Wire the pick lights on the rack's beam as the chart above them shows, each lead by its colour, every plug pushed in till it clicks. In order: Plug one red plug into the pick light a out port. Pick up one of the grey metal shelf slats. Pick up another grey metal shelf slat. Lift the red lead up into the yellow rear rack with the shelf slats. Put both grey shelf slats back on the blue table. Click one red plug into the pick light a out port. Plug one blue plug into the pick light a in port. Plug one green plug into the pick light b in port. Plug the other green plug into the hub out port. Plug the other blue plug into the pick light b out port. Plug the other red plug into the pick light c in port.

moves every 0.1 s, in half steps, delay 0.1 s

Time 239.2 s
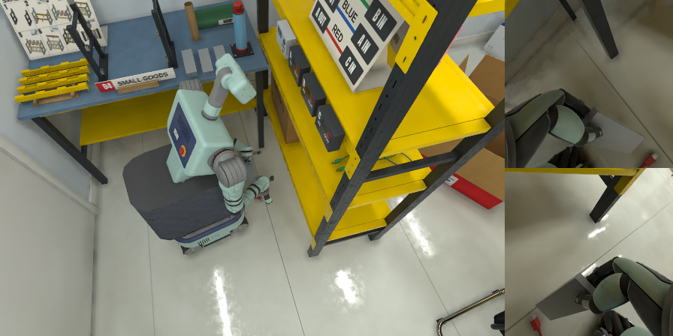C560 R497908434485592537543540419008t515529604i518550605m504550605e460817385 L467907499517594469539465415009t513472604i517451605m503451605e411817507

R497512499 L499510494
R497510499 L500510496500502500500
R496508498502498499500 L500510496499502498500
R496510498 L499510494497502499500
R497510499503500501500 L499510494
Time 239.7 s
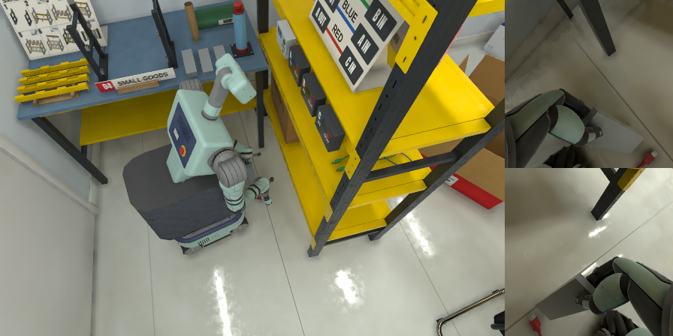C560 R497912434485591538543541420008t514529604i518549605m504550605e461817387 L467910497517593467537463415009t513472604i517451605m503451605e412817505

R498510501 L501510495500502500500t501481492
R498508501 L501508495499502498500
R497508499 L500508493
R497510499501498502500 L500510493499502498500
R498512501 L501512495497502499500
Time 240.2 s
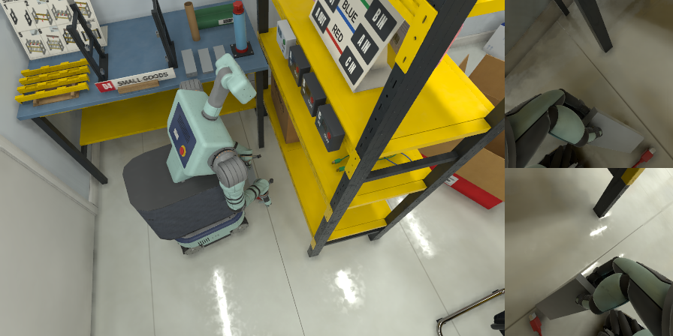C560 R496916434484591539543542420008t514529604i518549605m504550605e462818389 L467914496517593466536462415009t513472604i517451605m503451605e415817503

R498510504503500501500 L500510496
R496506505 L501508495497500499500
R496502505 L503506494
R497500506501500502500 L503502494
R496498509 L504498491
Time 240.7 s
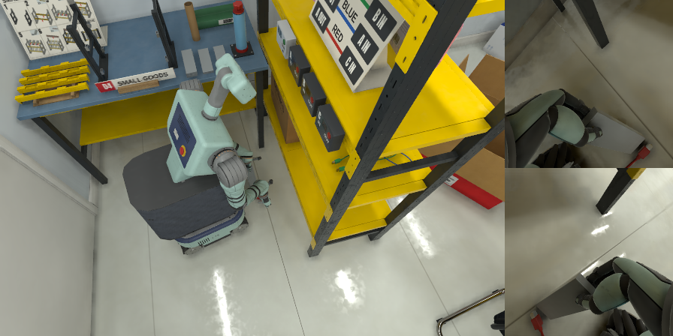C560 R495919435483590540543543421008t514529604i518549605m504550605e463817392 L467918494517592464535460415009t513472604i517451605m503451605e418817501

R494496510 L503496489
R494496510 L505496488
R494496513 L506496487
R494496513 L506496487
R494496513 L506496487
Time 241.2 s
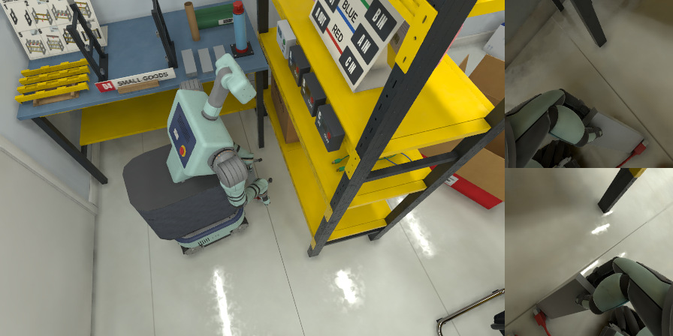C560 R494919439482590540543544421008t514529604i518549605m504550605e463817395 L469918491517592464535460415009t513472604i517451605m503451605e420817499

R492496514 L508496486
R492496514 L507496484
R494496513 L505496485
R496496509 L506494490t500481493
R497496506e511500503 L505494493
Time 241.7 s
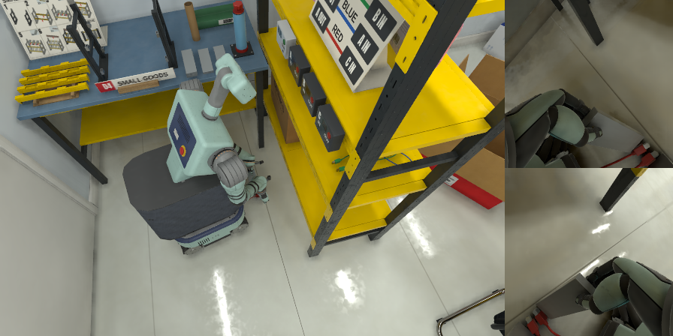C560 R492919442482590540543544421008t514529604i518549605m504550605e463817398 L471918487517592464535460415009t513472604i517451605m503451605e423817496

L501496495
hold
Rt501519493
hold
hold
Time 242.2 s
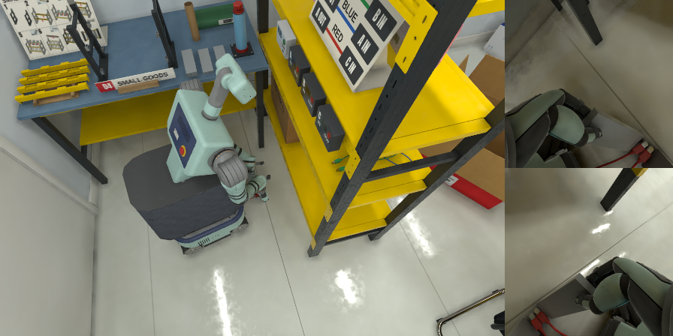C560 R492919443482590540543544421008t514529604i518549605m504550605e464817398 L471918486517592464535460415009t512472604i517451605m503451605e424817495

hold
hold
R499496498505500501500 L498496501494500497500
R499496498512500505500 L498498501488500495500
R502498499513500506500 L498498501487500494500
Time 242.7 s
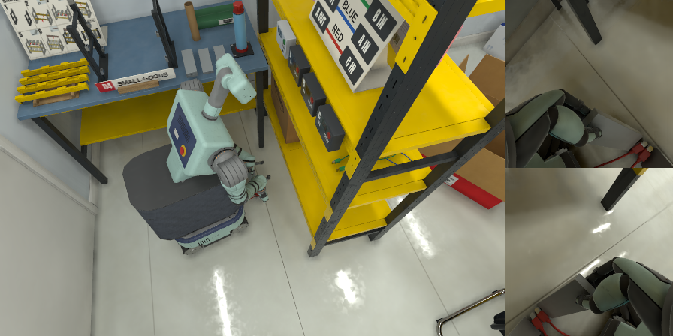C560 R492919443482589542543545422008t513529604i518549605m504550605e464817397 L471918486517591462535458416009t512472604i517451605m503451605e423817496

R502498499513498506500 L498496504487500494500
R501498497512498505500 L498496504487500494500
R501498497512500505500 L498498501488500495500
L498498501494500497500t502480492i500510497
hold
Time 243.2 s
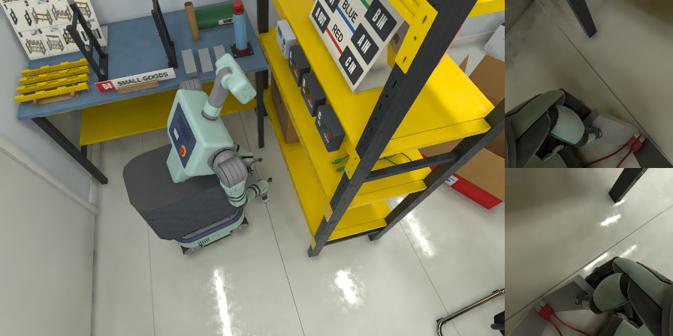C560 R492919443477583552540556428009t513528604i518549605m504550605e463817393 L471918486522585452532447421009t512473604i517452604m503451605e419817498

L500496500
hold
hold
hold
hold
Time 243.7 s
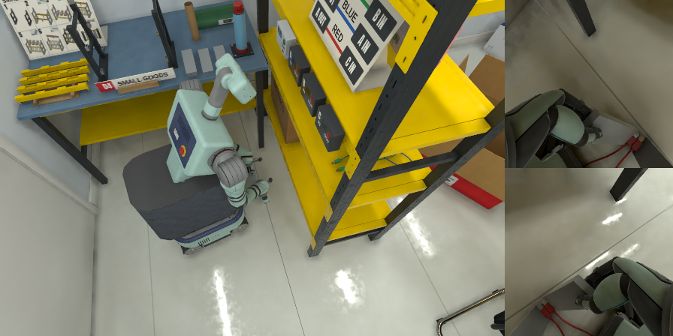C560 R492919443477582552540557428009t513528605i518549605m504550605e463817393 L471918486522585451532447422009t512473604i518452605m503451605e419817498

hold
hold
hold
hold
hold
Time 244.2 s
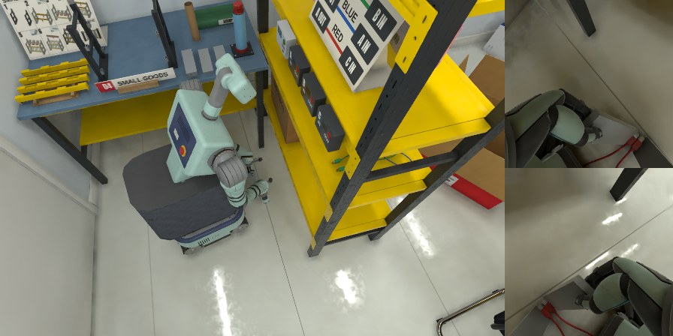C560 R492919443477582552540557428009t513528605i518549604m504550605e463817393 L471918486522585451532447422009t513473604i518452605m503451605e419817498

R497494499502500499500 L499494498499500498500
R497492499503500498500 L499494498500500496500
R496492498504500495500 L497492499501500495500
R496492498504500495500 L495490499503500494500
R496490498505500493500 L492490498502500492500
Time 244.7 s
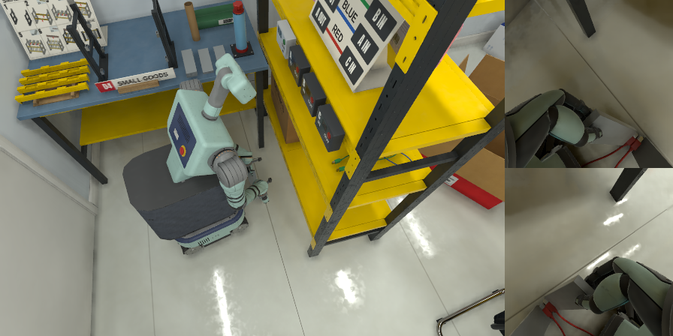C560 R491919443478582553541557429009t513528605i518549604m504550605e462818392 L471918486524584452531446421009t513473604i518452605m503451605e417817498

R494490497507500492500 L494490497503500489500
R494490497507500492500 L494488497503500489500
R494490497506500490500 L494488497503500489500e481500504
R493490495506500490500e489498485 L494492497504500491500
R494490497507500492500 L494492497504500491500
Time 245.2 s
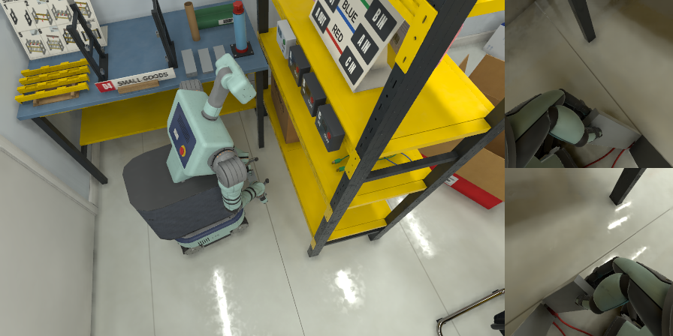C560 R490917443485581557546557432009t513528605i518549604m504550605e457817388 L470916485532583454526446420009t513472604i518451605m503451605e410817498

R495492496505500493500e496500486 L494492497504500491500
R496492498505500493500 L495492499502500492500
R496494498504500495500 L495492499501500495500
R496494498502500496500 L497492499501500495500
hold
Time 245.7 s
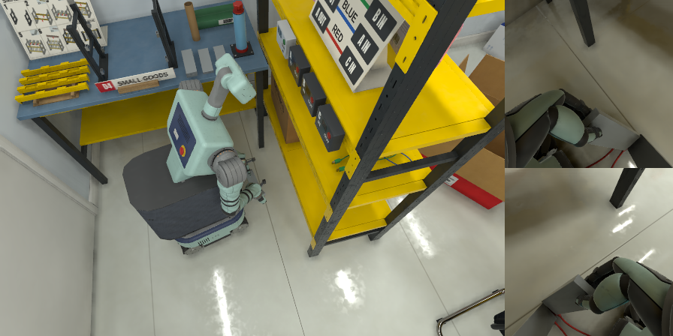C560 R489916442490579561550557434009t513528605i518549604m504550605e454817384 L468915485537582457522447418009t513472604i518451605m503451605e405817497

hold
Rt501520492i499489496
hold
hold
R502494499498500501500 L499494503501500502500
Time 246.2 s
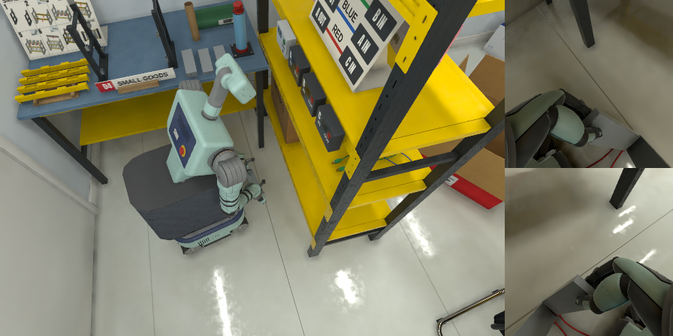C560 R489915442491579561551556435009t513528604i518549605m504550605e454817384 L468914485539582457521447418009t513472604i518451605m503451605e405817497

R503492498 L500492504499500503500
R506490494498500504500 L500490507499500505500
R507486492494500506500 L500486512500500507500
R511486491492502507500 L502486515501500509500
R511488491492502507500 L502488515499500510500
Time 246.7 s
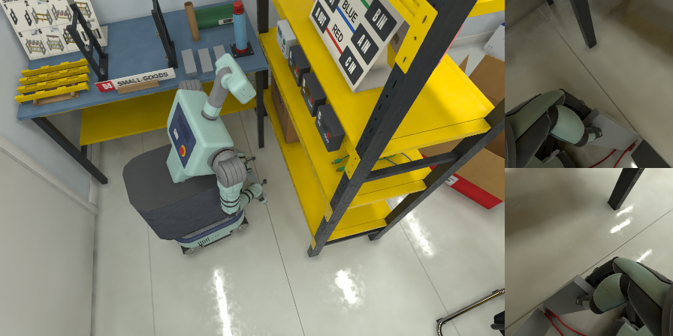C560 R490914441489580558549556433009t512528604i518549605m504550605e455817383 L468913487535583457524448418009t513472604i518451605m503451605e405817499

R513490490492500507500e525502495 L500490516500500512500
R513490490491500508500 L499490514500500512500t503480492i499511495
R511494491491500508500 L499494514500498512500
R511496491492500507500 L500496516502500511500
R511498491491500505500 L499498514501500509500
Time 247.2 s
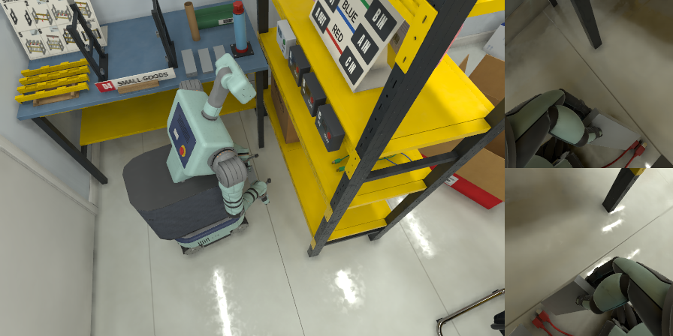C560 R494912438483584552544553428009t512528604i518549605m504550605e460817382 L468911491526586457530451418009t513472604i518451605m503451605e408817503

R510500494491500505500t503520492 L500500512501500509500
R506500494493500504500 L501502509501500506500
R504500495497500502500 L500500507500500504500
hold
hold
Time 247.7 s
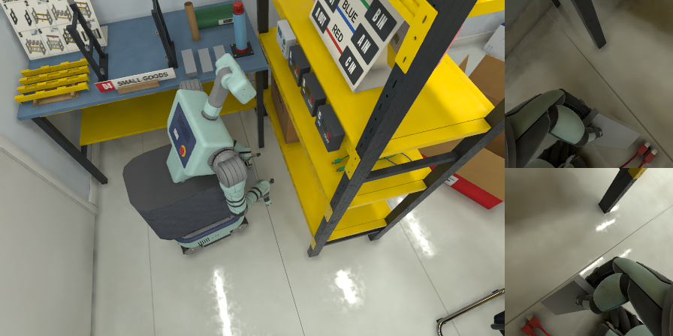C560 R496913436480586546542550424009t513529604i518549605m504550605e464817383 L468912494520588458533453418009t513472604i518451605m503451605e411817504

hold
R498498501 L499498498
R497498502499502498500 L499500494503500501500
R495500503 L498502492
R492502502499502498500 L498504492502500499500
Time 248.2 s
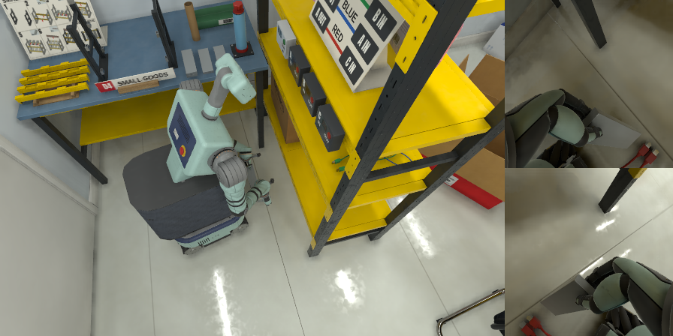C560 R496913436481587546542550424009t513529604i518549605m504550605e464817384 L468912494519589458533454418009t513472604i518451605m503451605e412817504

R490502506498502497500 L498504489503500498500
R489502509500502496500 L500504488504500500500
R490502511500502496500 L500504488504500500500
R488504512 L500504488504498500500
R488504512501502497500 L500506488504498500500
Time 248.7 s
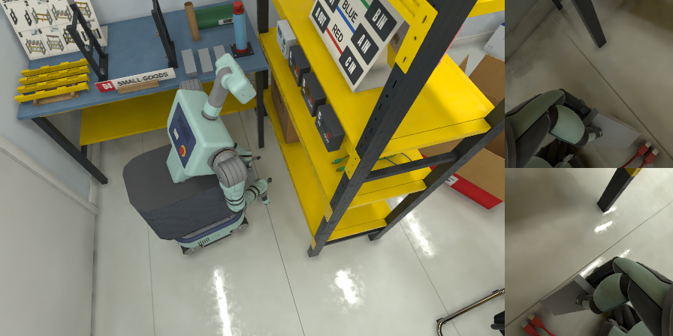C560 R493915438484588545542547423009t513529604i518549605m504550605e462817387 L468914491520590461533457416009t513472604i518451605m503451605e414817501

R490504511500504496500 L502506487
R492506509 L503506489502500499500
R493506508499500498500 L505504488
R494504510 L505500488
R494502510 L505498488
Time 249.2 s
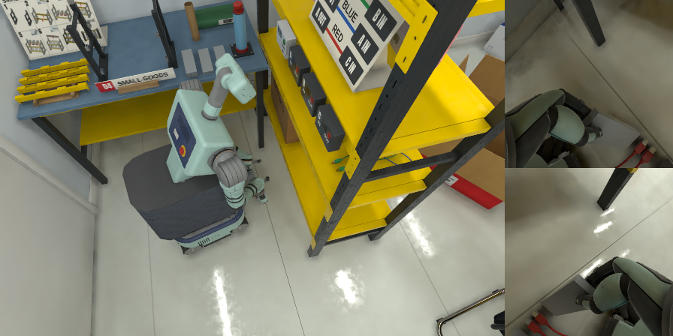C560 R491917441487588545542546422008t513529604i518549605m504550605e461817392 L468917488520591464534459415009t513472604i518451605m503451605e417817497

R493498511 L506498487
R492496514 L506496487
R494496513 L506494487497500499500
R494496513503500501500e511500507 L505494488494500497500
R492494514505500501500 L506494490493502495500
